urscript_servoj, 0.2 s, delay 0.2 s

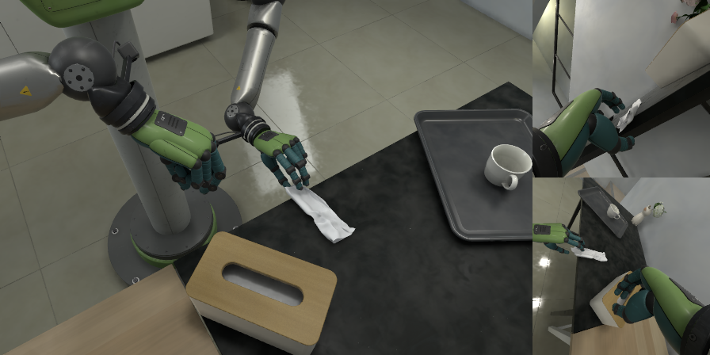R joints 69 32 -79 110 52 -63 19, 513 -5 220, 15 -9 -98, 54 84 0, 15, tips 15 32 124, 23 61 126, 6 62 125, -10 40 66, -22 39 60. L joints -2 34 -50 92 -88 -59 121, 474 217 11, 81 11 -57, -57 -6 -82, 56, tips 15 -12 124, 24 -82 125, 6 -82 125, -10 -40 66, -21 -39 60. Camera 882 -97 708, -52 31 -80, 52 86 -1
servoj([1.2120, 0.5663, -1.3858, 1.9200, 0.9158, -1.0918, 0.3238]) # right
rq_move(216) # right
set_thumb([0.015, 0.032, 0.124]) # right
set_index([0.023, 0.061, 0.126]) # right
set_middle([0.006, 0.062, 0.125]) # right
set_ring([-0.010, 0.040, 0.066]) # right
set_little([-0.022, 0.039, 0.060]) # right
servoj([-0.0428, 0.6005, -0.8796, 1.6082, -1.5412, -1.0276, 2.1158]) # left
rq_move(107) # left
set_thumb([0.015, -0.012, 0.124]) # left
set_index([0.024, -0.082, 0.125]) # left
set_middle([0.006, -0.082, 0.125]) # left
set_ring([-0.010, -0.040, 0.066]) # left
set_little([-0.021, -0.039, 0.060]) # left

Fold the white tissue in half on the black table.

set_little([-0.021, 0.039, 0.060]) # right
servoj([-0.0272, 0.6004, -0.8701, 1.6114, -1.5223, -1.0094, 2.1013]) # left
set_thumb([0.015, -0.011, 0.124]) # left
set_little([-0.021, -0.039, 0.059]) # left
